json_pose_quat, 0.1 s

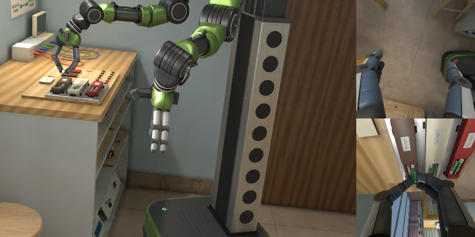R 604 -104 900, 12 26 -96, -94 34 -3, 5, tips 0 -14 145, 12 9 146, -12 9 146. L 440 591 897, 10 7 -99, -16 -98 -9, 126, tips 0 75 145, 12 -74 147, -12 -74 147. Base. Camera 817 1838 1413, -31 -89 -33, -95 30 10
{"right": {"position": [0.604, -0.104, 0.900], "rotation": [0.124, -0.569, 0.810, 0.071], "gripper": 0.005, "thumb": [0.000, -0.014, 0.145], "index": [0.012, 0.009, 0.146], "middle": [-0.012, 0.009, 0.146]}, "left": {"position": [0.440, 0.591, 0.897], "rotation": [0.039, -0.995, 0.082, -0.047], "gripper": 0.126, "thumb": [0.000, 0.075, 0.145], "index": [0.012, -0.074, 0.147], "middle": [-0.012, -0.074, 0.147]}, "base": [0.000, 0.000, 0.000]}

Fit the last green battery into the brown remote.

{"right": {"position": [0.630, -0.093, 0.881], "rotation": [0.133, -0.567, 0.808, 0.092], "gripper": 0.000, "thumb": [0.000, -0.006, 0.142], "index": [0.012, 0.003, 0.143], "middle": [-0.012, 0.003, 0.143]}}
